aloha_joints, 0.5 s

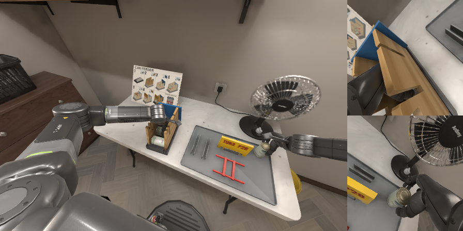R joints -67 139 26 95 41 -26 99, 544 -321 85, 0 0 -100, 100 -7 0, 64, tips 15 7 125, 24 86 126, 6 85 126, -10 41 66, -21 39 59. L joints 71 50 -90 104 46 -68 61, 477 235 63, -20 11 -98, -98 0 20, 49, tips 17 -13 125, 20 -77 126, 3 -76 126, -10 -40 66, -21 -39 59. Torso joints 293. Base. Head 20 43. Camera 89 28 646, 65 25 -71, 34 -94 -1
[1.235, 0.876, -1.579, 1.814, 0.807, -1.190, 1.069, 0.51, 0.017, -0.013, 0.125, 0.020, -0.077, 0.126, 0.003, -0.076, 0.126, -0.010, -0.040, 0.066, -0.021, -0.039, 0.059, -1.165, 2.422, 0.452, 1.663, 0.721, -0.445, 1.722, 0.66, 0.015, 0.007, 0.125, 0.024, 0.086, 0.126, 0.006, 0.085, 0.126, -0.010, 0.041, 0.066, -0.021, 0.039, 0.059, 0.293, 0.000, 0.000, 0.000, 0.349, 0.758]

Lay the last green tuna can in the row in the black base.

[1.270, 0.892, -1.556, 1.847, 0.845, -1.234, 1.053, 0.59, 0.017, -0.008, 0.125, 0.021, -0.083, 0.126, 0.004, -0.083, 0.126, -0.010, -0.040, 0.066, -0.021, -0.039, 0.059, -1.164, 2.435, 0.439, 1.657, 0.720, -0.429, 1.740, 0.35, 0.015, 0.019, 0.124, 0.024, 0.074, 0.125, 0.006, 0.074, 0.125, -0.010, 0.041, 0.066, -0.021, 0.040, 0.059, 0.294, 0.000, 0.000, 0.000, 0.349, 0.758]
